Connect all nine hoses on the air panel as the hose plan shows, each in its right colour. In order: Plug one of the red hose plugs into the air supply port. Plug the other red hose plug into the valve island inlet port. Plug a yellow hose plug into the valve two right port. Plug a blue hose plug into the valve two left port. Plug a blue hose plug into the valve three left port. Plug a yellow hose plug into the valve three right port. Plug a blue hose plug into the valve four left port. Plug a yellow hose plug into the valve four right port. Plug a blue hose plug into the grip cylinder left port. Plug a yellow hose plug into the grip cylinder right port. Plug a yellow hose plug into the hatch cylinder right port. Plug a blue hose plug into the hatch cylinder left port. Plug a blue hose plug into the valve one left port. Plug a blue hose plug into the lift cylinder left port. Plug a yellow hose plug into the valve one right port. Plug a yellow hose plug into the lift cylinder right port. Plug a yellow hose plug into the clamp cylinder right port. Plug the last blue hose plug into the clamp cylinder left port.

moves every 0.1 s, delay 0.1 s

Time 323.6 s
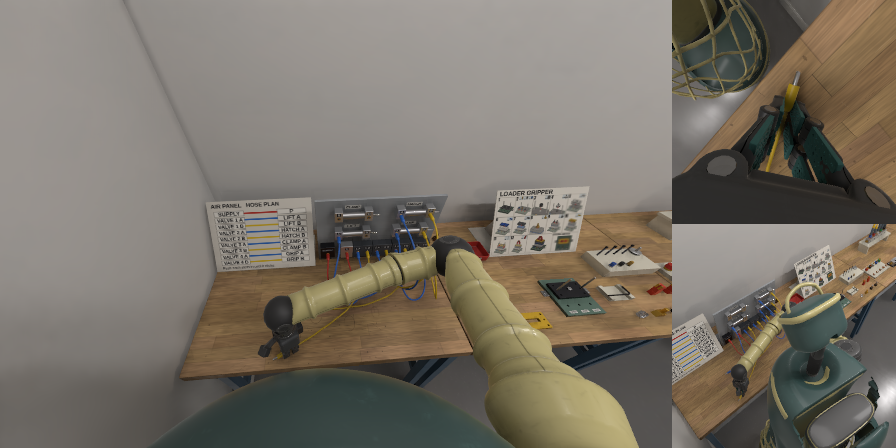C544 R462698311495600497448500585012e579625345 E506543

R502470500499508501500e506490503
R507468502500512501500
R513467503499515501500e518491499
R517468504499517501500
R519471505499518501500e525492495
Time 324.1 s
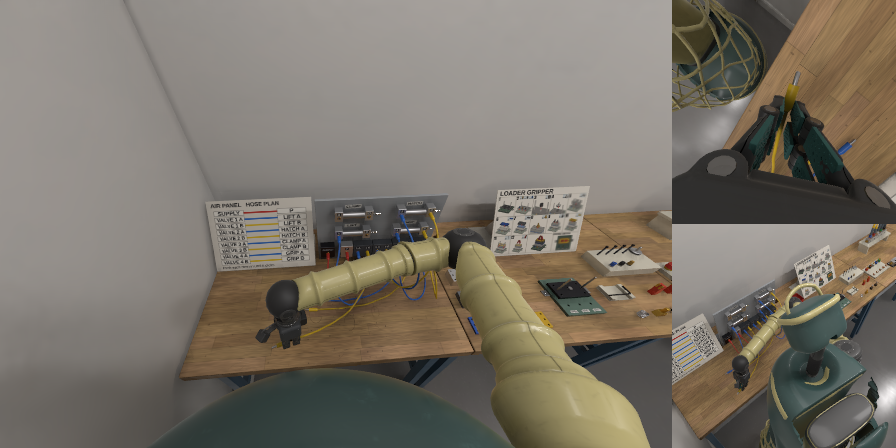C544 R466680312492600498467500594012e585618346 E506543

R519474506499517501500
R520477506499517500500e524493495
R521477507500518500500
R523476507500517500500e525491494
R524476509500517500500
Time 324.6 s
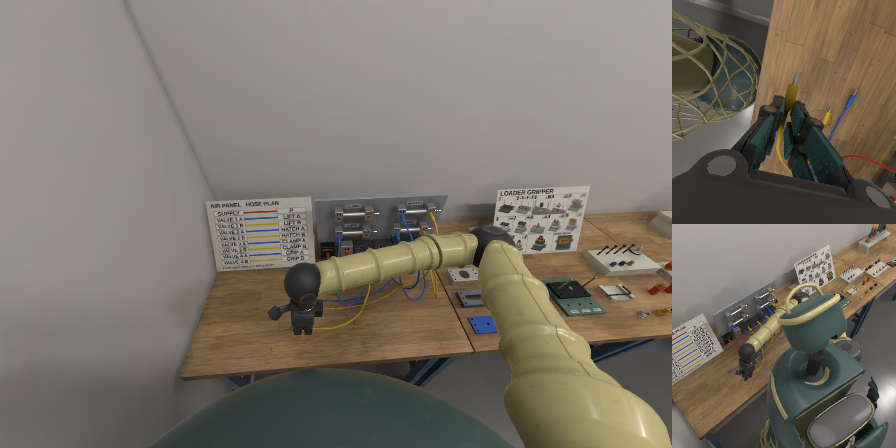C544 R477666316490599500500500600012e599614343 E506543

R526477510500517499500e527488491
R526479511500517499500
R526481512500517500500
R526484513500518500500e528491488
R526486514500517499500
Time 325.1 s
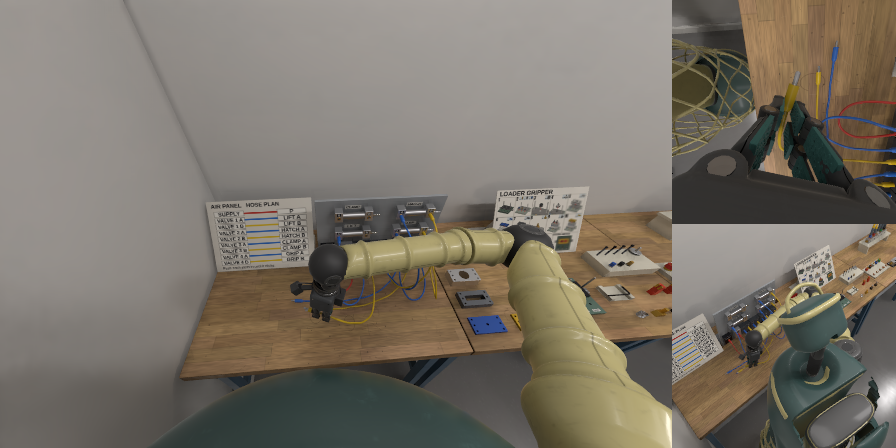C544 R492655321490599504532500595012e615607337 E506543

R525490515499517499500e525494487
R524493516500518500500
R524497517500518500500e523498485
R524498519500517499500
R523501521500517499500e521499485
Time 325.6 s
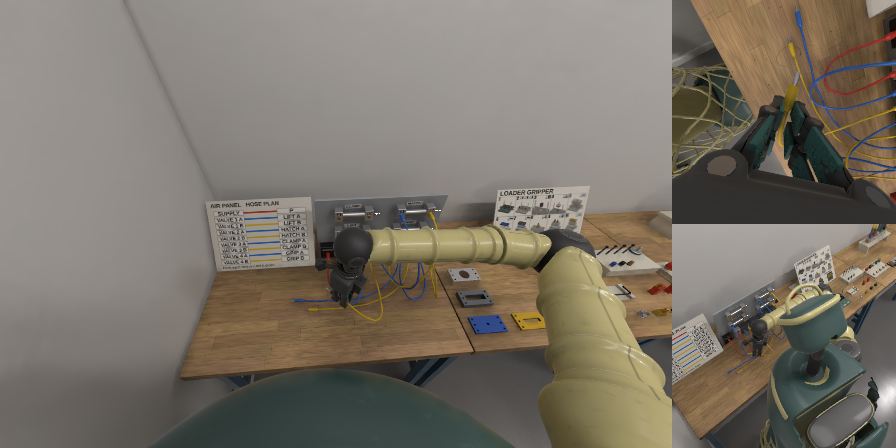C544 R505650330492599506561501579012e629604330 E506543

R523502523500517500500
R524503525500517500500e520500484
R524503527501517500500
R523503529501517500500e514500487
R521503531500517499500
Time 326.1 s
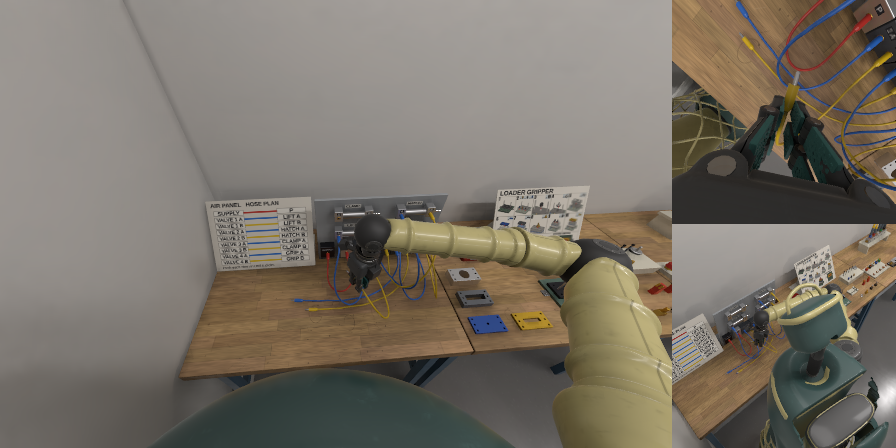C544 R519651344494599508584501555012e639603321 E506543

R519504531500517499500e507500493
R517504532501517500500
R514505533501516500500e502502497
R512507535501515500500
R510509537501514500500e496504502
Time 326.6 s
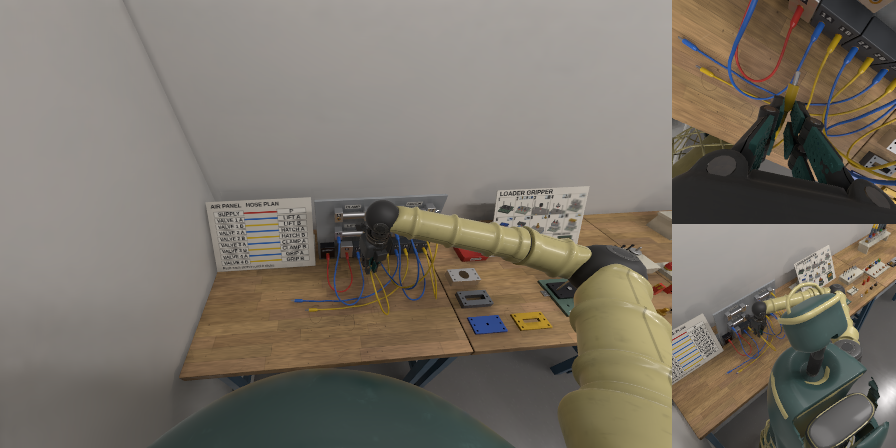C544 R528655362497600509597501526012e643604317 E506543

R508510538502513500500
R506508535502510500500e493504506
R503504530501507500500
R500501523501504500500
R497499517e493500506
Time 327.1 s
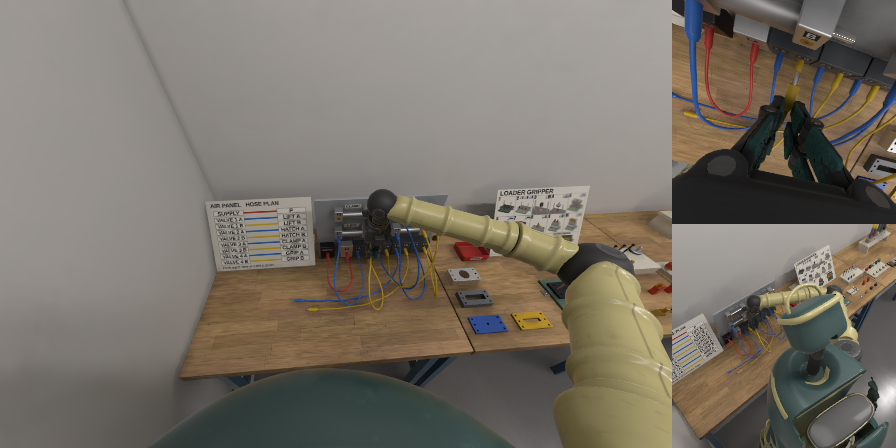C544 R532658380499599511600501507012e641605319 E506543

R498500509
R500500504
R500500501
hold
hold
hold
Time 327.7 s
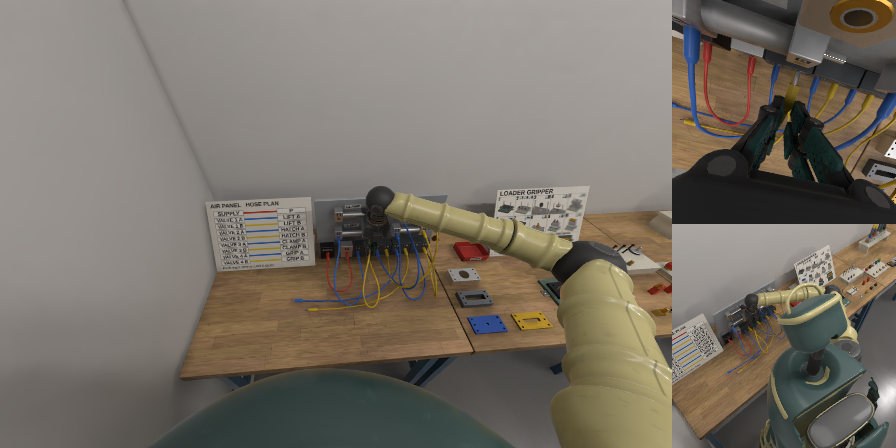C544 R532658384499599511600500507012e639605321 E506543

hold
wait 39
R499499502
R499499504
R499499504
R499499502
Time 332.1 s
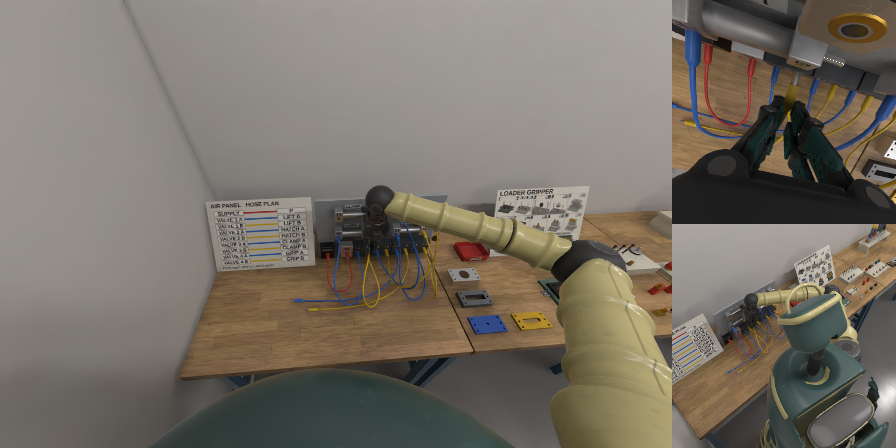C544 R532658384499599511600500507012e638605322 E506543

R499499502
R499500502
R499501502
R500500502
R500500502
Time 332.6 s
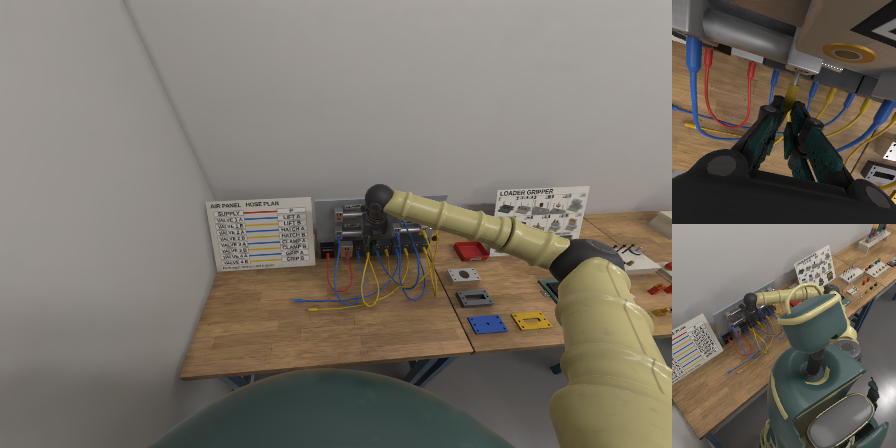C544 R531658386499599511600500507012e638604322 E506543

R499500502
R499500502
R500499502
hold
hold
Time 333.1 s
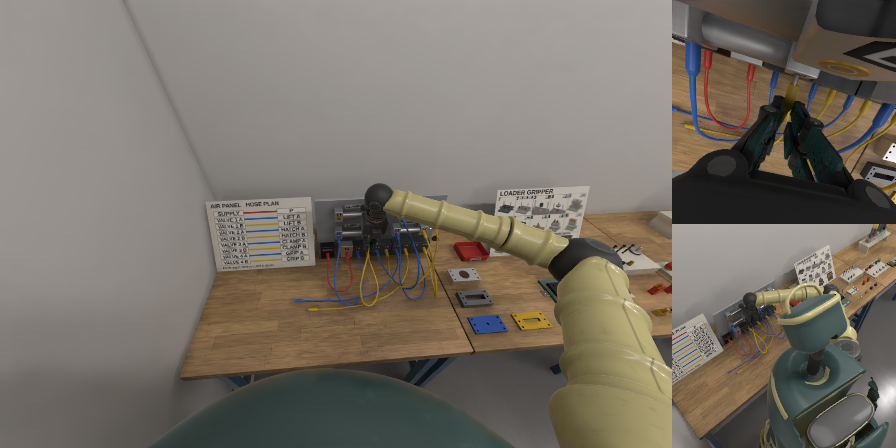C544 R531658387499599511600500507012e637604323 E506543

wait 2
R499499502
R499499503
R500499503
R500499503e499503500
R500499503
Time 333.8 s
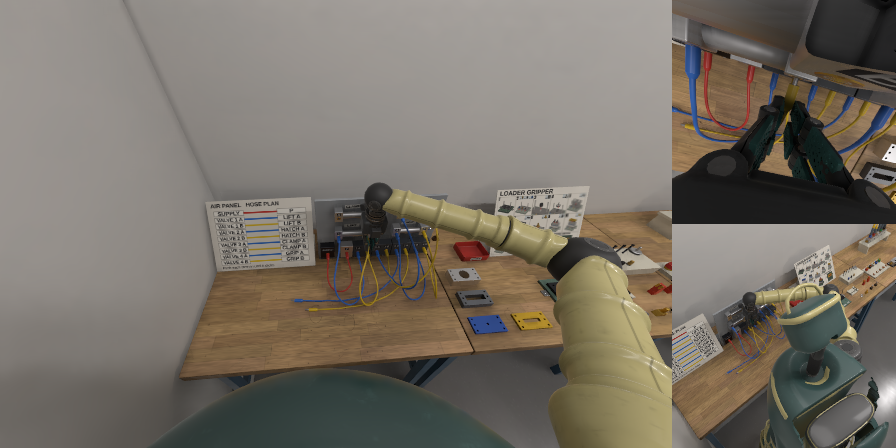C544 R531658388499599511600500507012e637604323 E506543

R500499503
R500499503
R500500504
R500500505
R500500505
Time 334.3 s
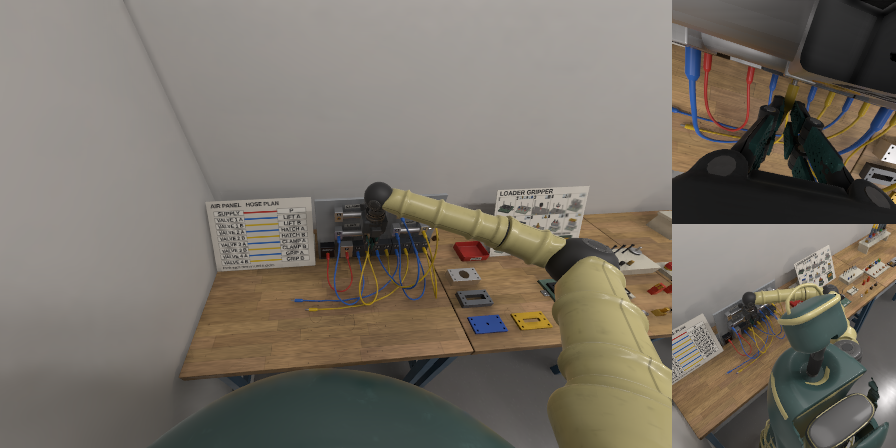C544 R531658388499599511600500507012e637605323 E506543

R499500505
R499500506
hold
R500500506
R500500507
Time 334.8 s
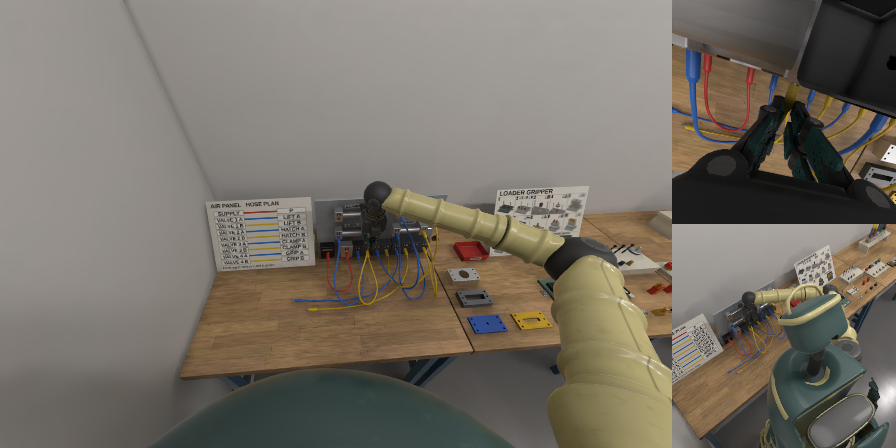C544 R531658389499599510600500507012e636605324 E506543

hold
hold
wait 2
R500500502
R500500499
R500500498
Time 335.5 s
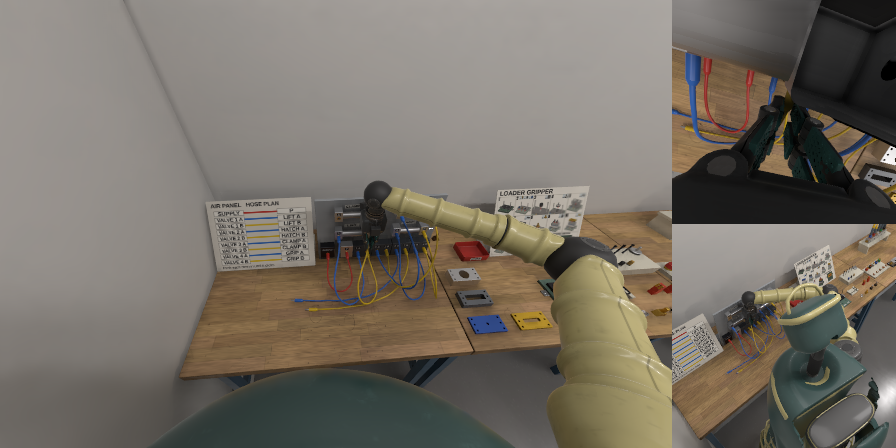C544 R531658390499599511600500507012e636604324 E506543

R500500496
hold
hold
hold
R500499499500500500514
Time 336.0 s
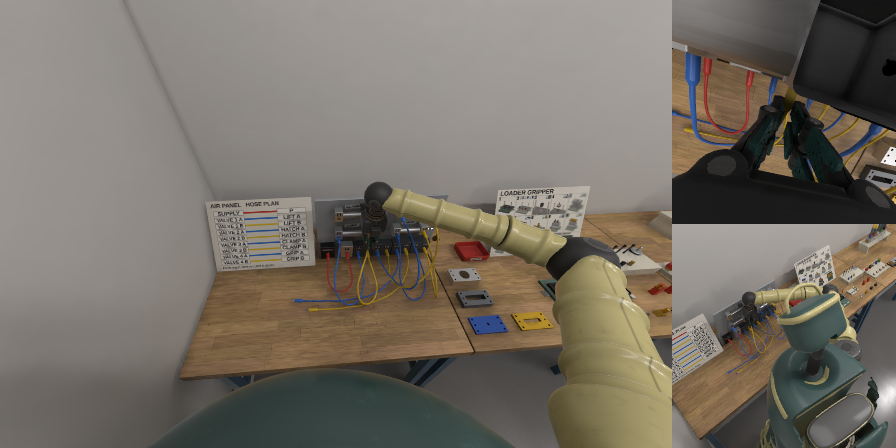C544 R531658389499599512600500507012e637604323 E506543

R500499501500500500512
hold
hold
hold
hold
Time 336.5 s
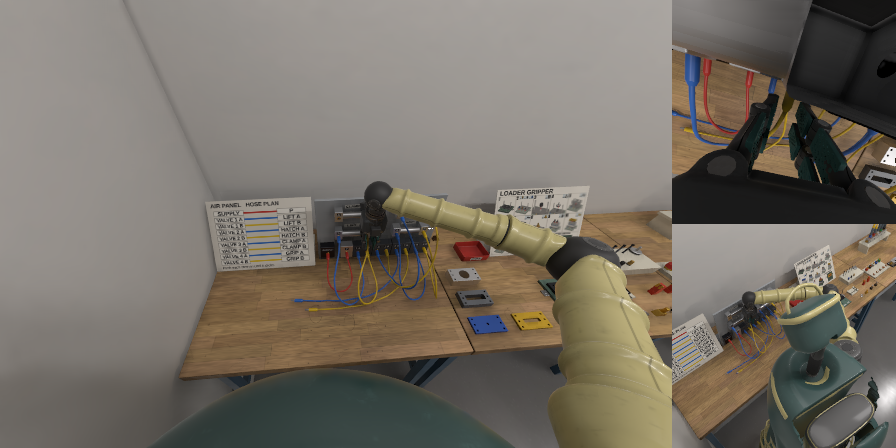C544 R531658390499599512600501507026e637604323 E506543

R499498499
R499496499e499502500
R500492498
R501487495
R501481492
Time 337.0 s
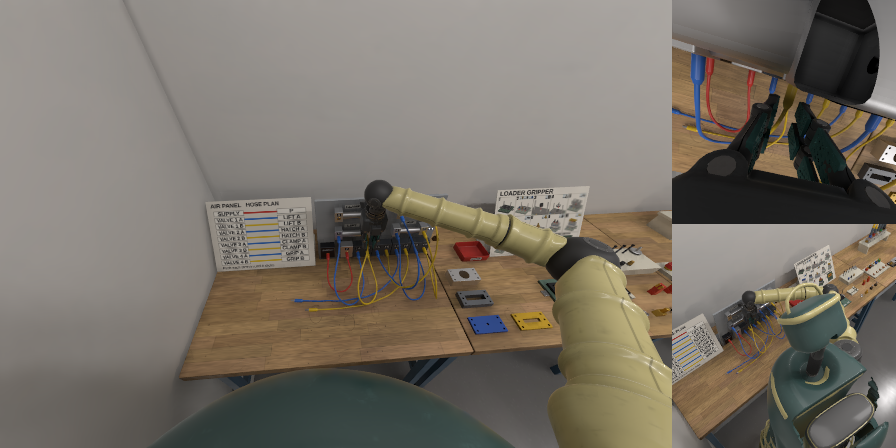C544 R531656389499599512600501507024e637604323 E506543

R500478491e502492500
R499485494
R499496498499500499500
hold
hold
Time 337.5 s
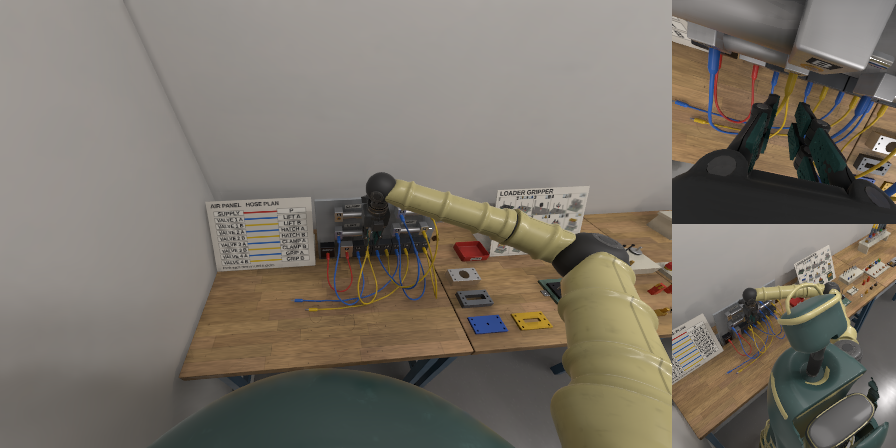C544 R531649386499599512600500507024e638601323 E506543

R497499490500496500500
R494498478499492500500
R492498469498489500500e505501496
R490498464498487500500
R487499461498485499500e502502498
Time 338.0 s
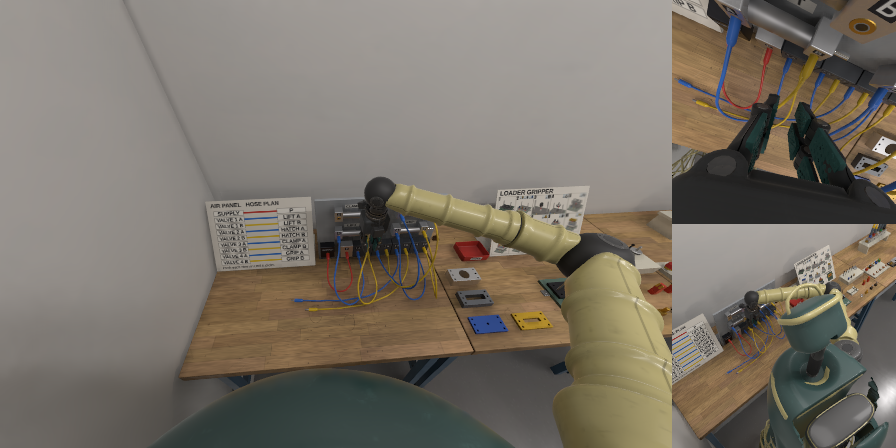C544 R529648376498600510598500519024e639600322 E506543

R485498461498484499500
R484499465497483499500e496502502
R484500471497483499500
R482502476498483500500
R479502478499483500500e489503509
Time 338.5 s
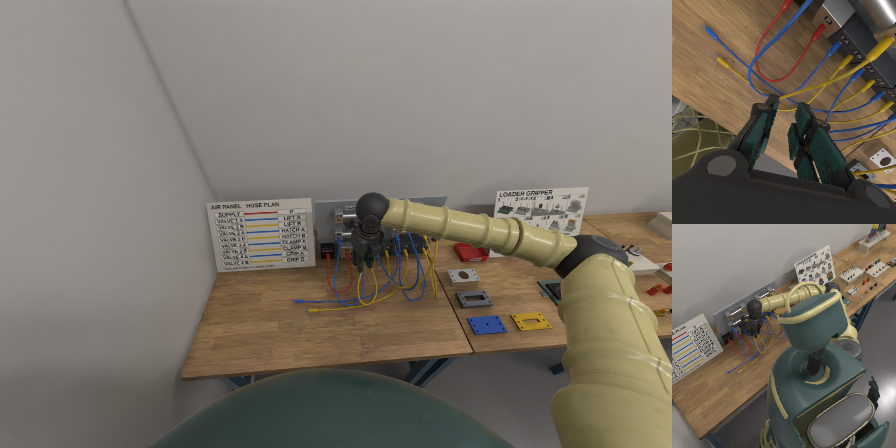C544 R520649358497600506588500548024e638602323 E506543

R476502480500483500500
R474504482500484500500e482505514
R472505484499483500500
R471507485499483500500e477506515
R471507486500483500500
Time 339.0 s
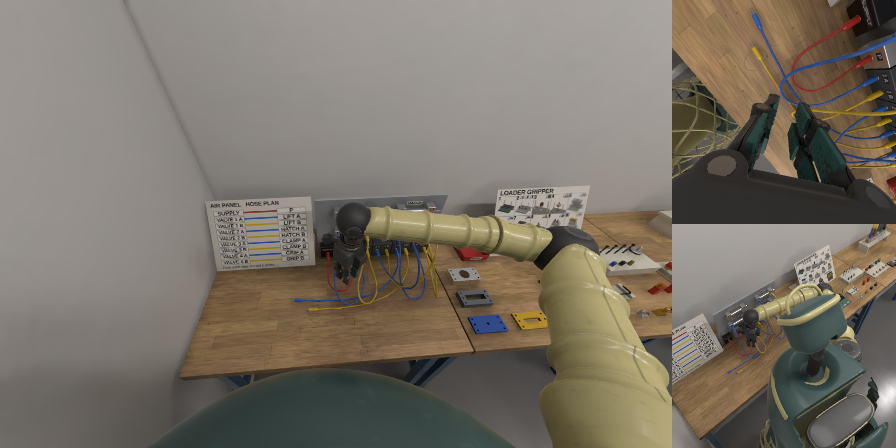C544 R507650348496600504568500574024e629602330 E506543

R470510486500483500500e475508514
R472511489500483500500
R474512492500484501500e478508511
R478512494500484501500
R482514495500483500500e483508507
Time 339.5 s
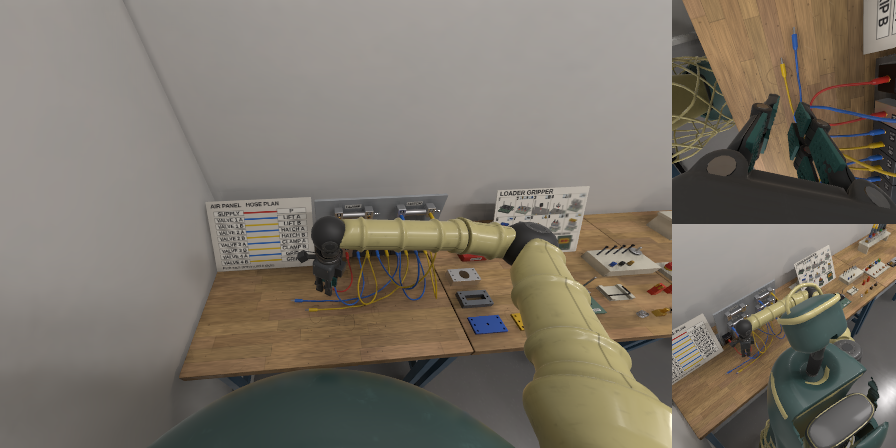C544 R491656342494600502541500591024e616605337 E506543

R486516498500484500500
R489522500500485500500
R493530504500486501500e495513499
R495538506500486501500e496519496
R497542506500488500500
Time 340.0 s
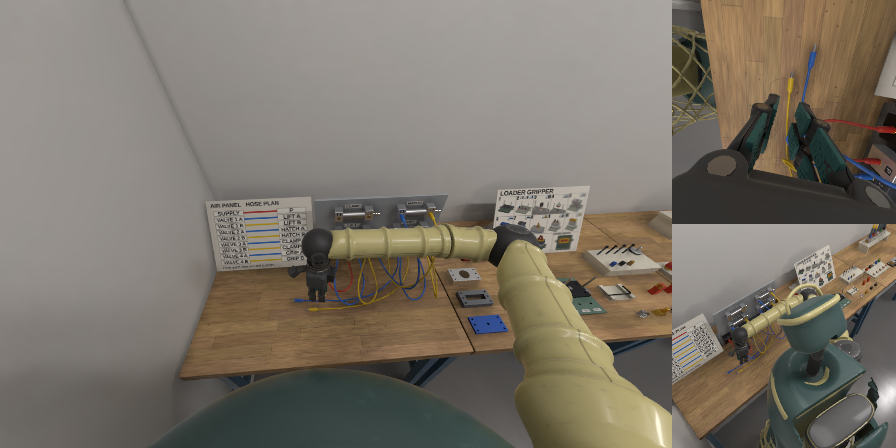C544 R485668342494600500513500599024e609609340 E506543

R498540507501490500500e497516496
R498533506501492501500
R499522504500494501500e500511496
R501511502
hold
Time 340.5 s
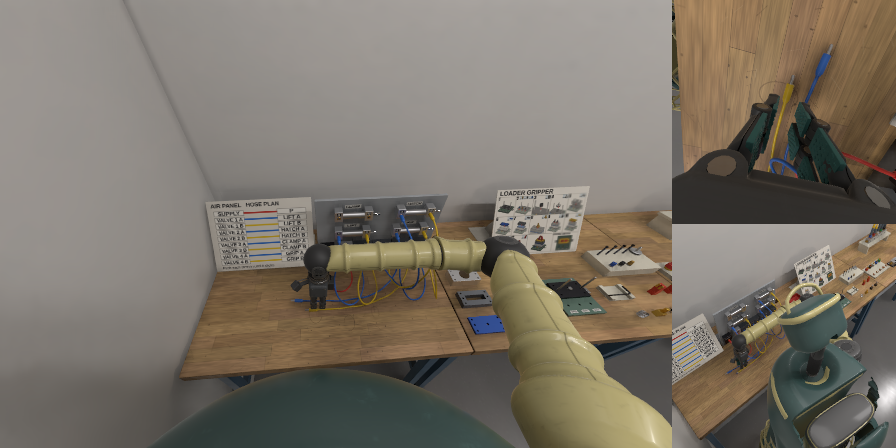C544 R484686345494600499497501600024e607618338 E506543

hold
hold
R500503501
R501507501
R501511501
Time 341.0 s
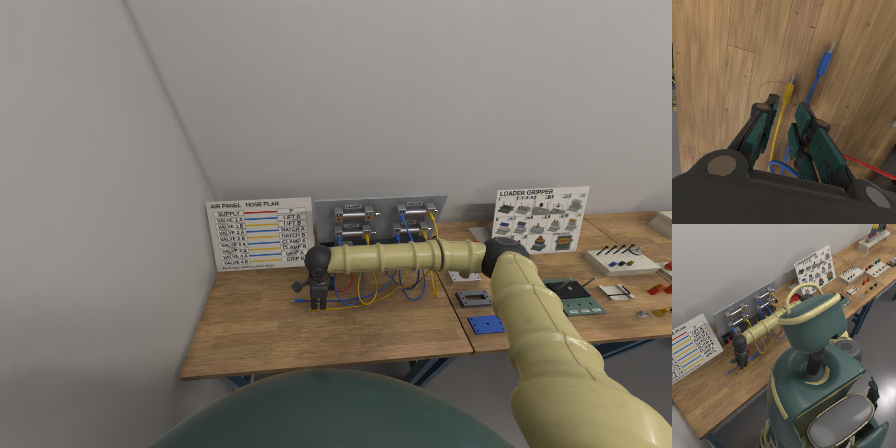C544 R485688345494600500497500600024e608619337 E506543

R501513501e500507497
R501514501
R501514501
R500511500e499507498
R500507500
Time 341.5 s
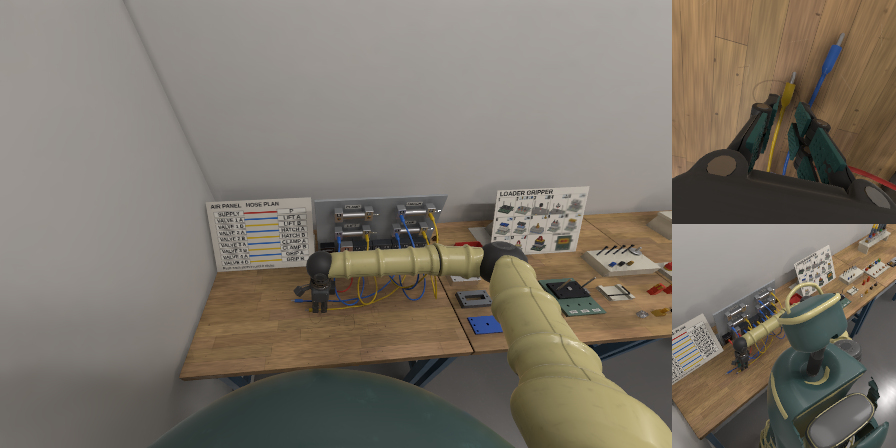C544 R485695346494600499497500600024e608622336 E506543

R500503500
hold
hold
R500501500
R500503500
R500504500
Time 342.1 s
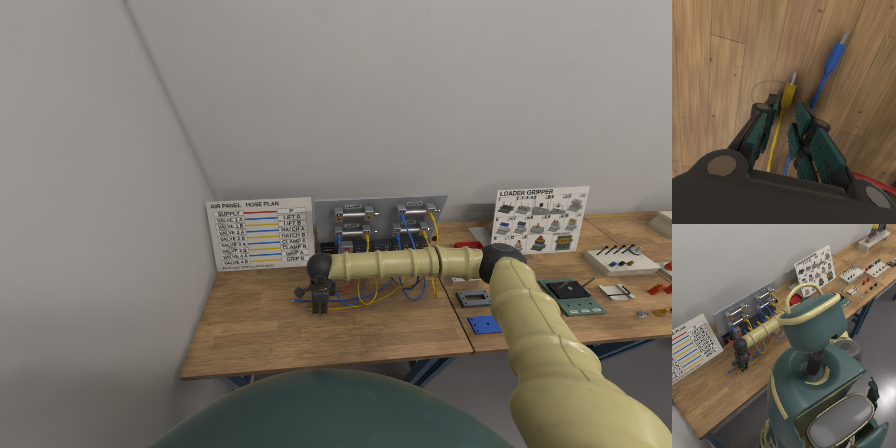C544 R485696346494600500497500600024e608623336 E506543

R500504499
R500504499
R499504500
R499504500
R500503500
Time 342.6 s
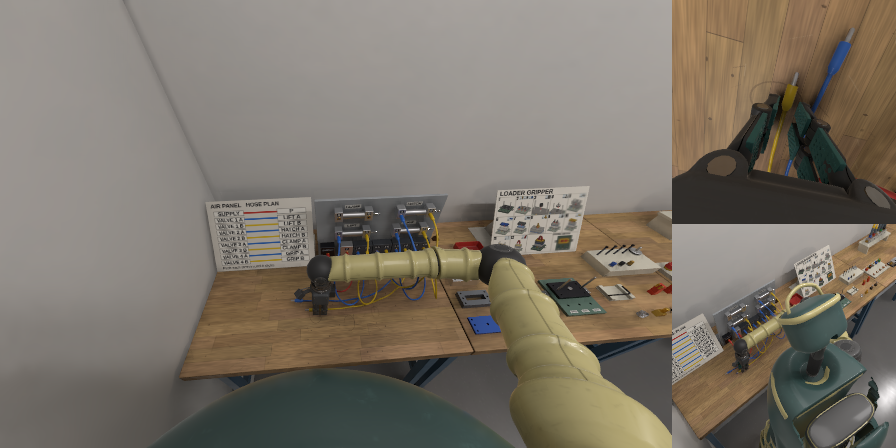C544 R485699346494600500497500600024e607624336 E506543

R500502500
Re500503499
R500500500500499500500
hold
hold
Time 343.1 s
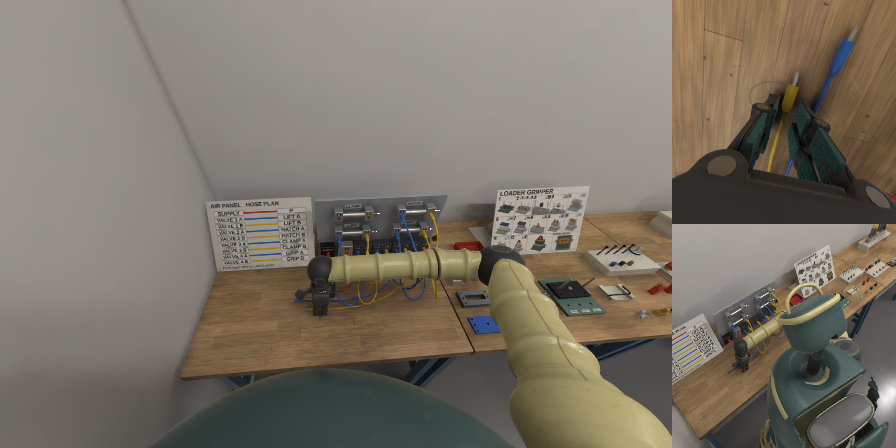C544 R485699346494600499496500600024e607625335 E506543

R500500500500500500492
R501501500500500500476
hold
hold
hold
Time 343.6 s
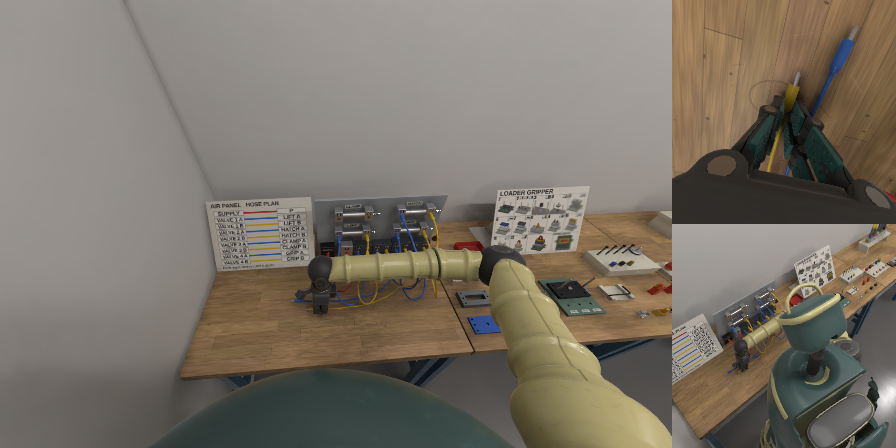C544 R486700346493600499496500600012e608624335 E506543

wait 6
R500496492
R501492483e502500499
R504489475500497500500
R508488469500494501500e511497495
R515488465500492501500
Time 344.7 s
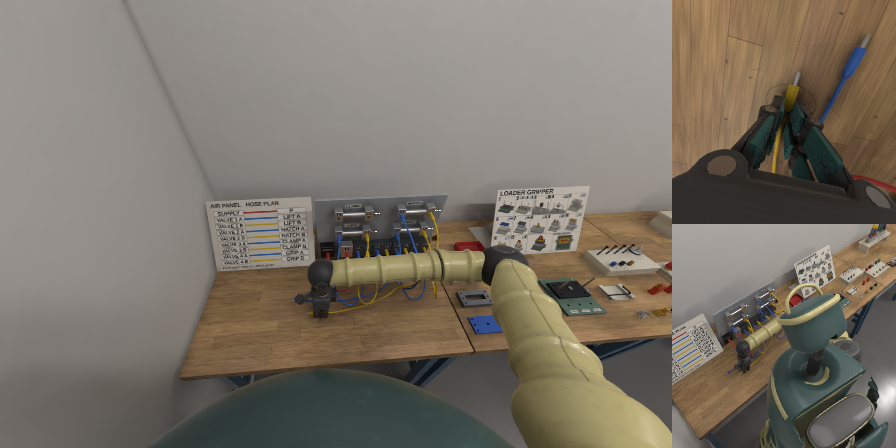C544 R486696339493600500494500600012e610624335 E506543

R522489462499490501500e524495488
R525488468499490502500
R527487476499493501500e530491485
R529483484499501500500
R531478489499508500500e533487483
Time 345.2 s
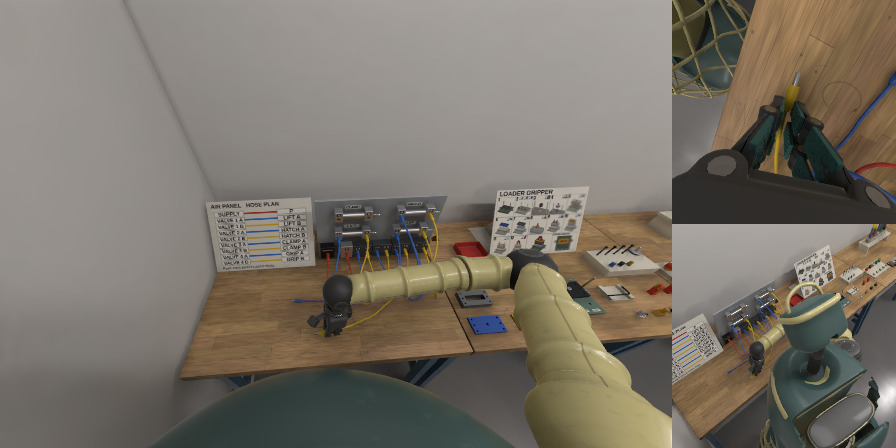C544 R498691322491600499479499598012e623621328 E506543

R533473492500511500500
R535469492500511500500e536481478
R533467494499511500500
R529467495499512499500e529480479
R523467497499512499500
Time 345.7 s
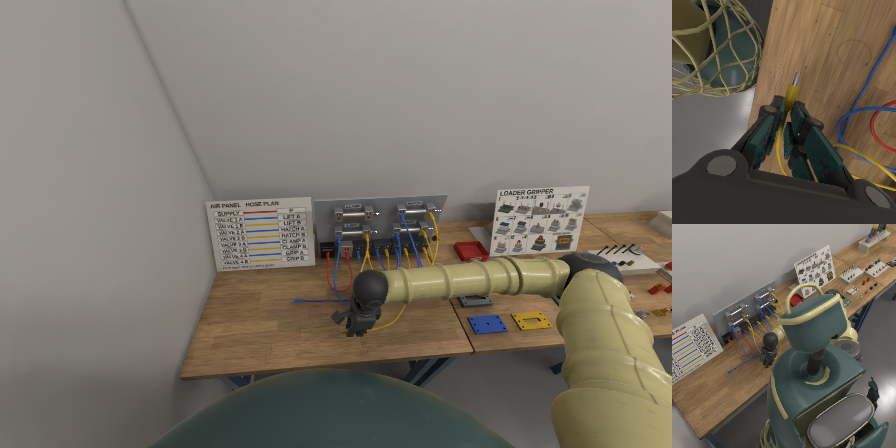C544 R516675317489599500497499600012e642610317 E506543

R518469499499512499500
R514469502500515499500e513483492
R511468506500517500500
R510466510499518500500e509482495
R510464513499518500500
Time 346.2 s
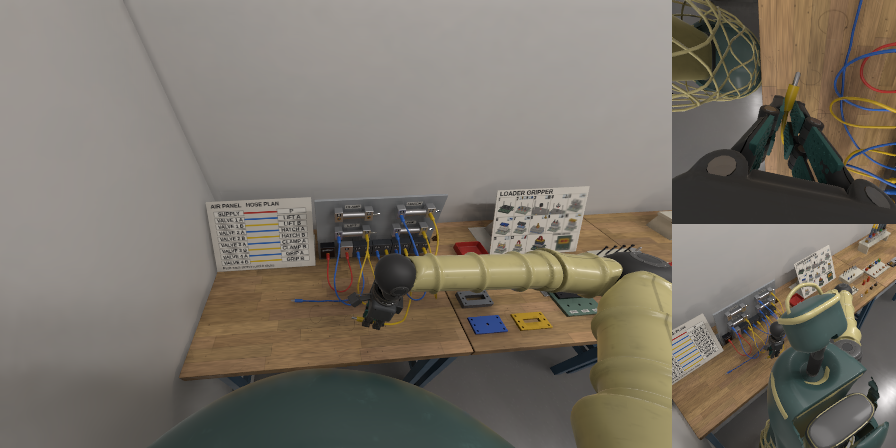C544 R526658317490599503523500597012e651600310 E506543

R509466516500518500500e506480497
R509468520500518499500
R508471523500518499500e502484499
R506474525500518500500
R505481524500518500500
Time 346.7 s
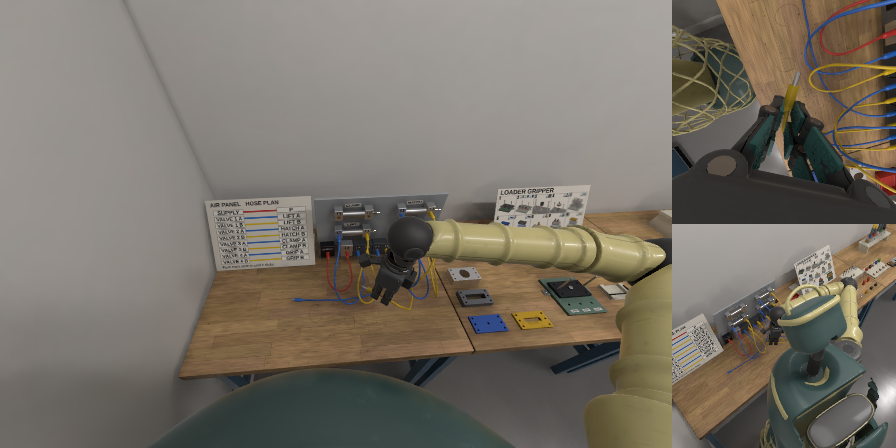C544 R531639326492600505555500584012e655589308 E506543

R504487524500518500500e498494503
R502489526500518500500
R501492527500517500500
R500494530501517499500e493497508
R499496532501518499500
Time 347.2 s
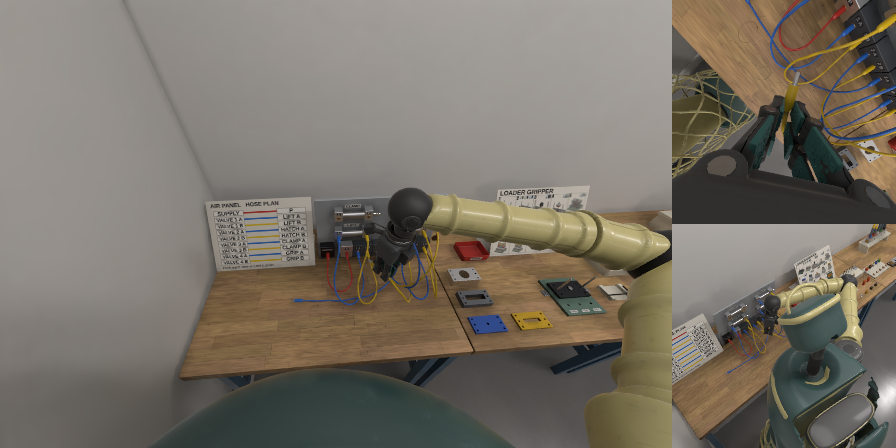C544 R533632339493600507578501563012e654584309 E506543

R498497534501518500500e490499512
R498498535501518500500
R498497537500518500500e488500513
R497498538500517500500
R497506537501515500500e487503512
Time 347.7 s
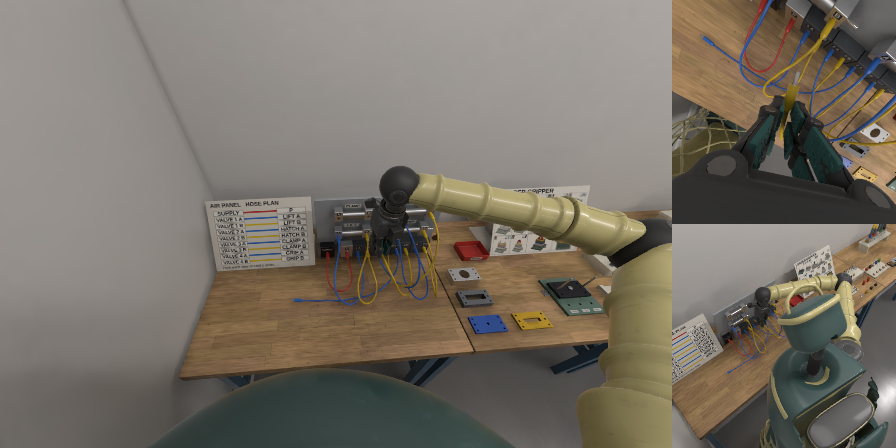C544 R533629359497600508595500530012e648583316 E506543

R497510537502513500500
R498511535502511500500e488506510
R498509531502508500500
R498505524
R498503515e494503506
